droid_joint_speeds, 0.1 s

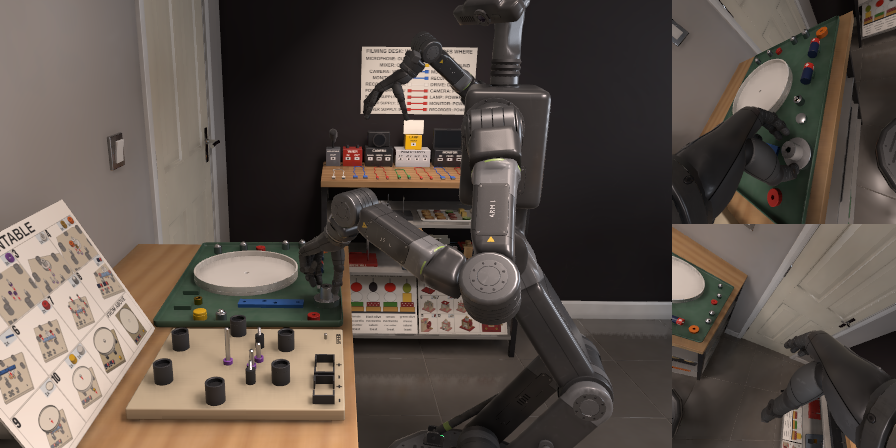R joints 80 87 -37 135 -88 95 -133, 304 -330 353, 0 0 -100, 100 0 0, 96, tips 15 -12 123, 21 106 124, 4 106 125, -13 107 122, -28 104 102. L joints -8 48 -1 131 53 -71 -4, 334 255 49, 0 0 -100, -82 57 0, 46, tips 15 -16 124, 24 -78 125, 7 -78 125, -10 -41 66, -21 -39 60. Torso joints 360. Base. Camera 40 1368 524, 23 -93 -28, -97 -24 1

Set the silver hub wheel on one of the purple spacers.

[0.00, 0.00, 0.00, 0.00, 0.00, 0.00, 0.00, 0.00, 0.000, 0.000, 0.000, 0.000, 0.000, 0.000, 0.000, 0.000, 0.000, 0.000, 0.000, 0.000, 0.000, 0.000, 0.000, -0.10, -0.03, -0.02, -0.05, -0.07, 0.11, -0.06, 0.51, 0.000, 0.000, 0.000, 0.000, 0.000, 0.000, 0.000, 0.000, 0.000, 0.000, 0.000, 0.000, 0.000, 0.000, 0.000, 0.000, 0.000, 0.000, 0.00]
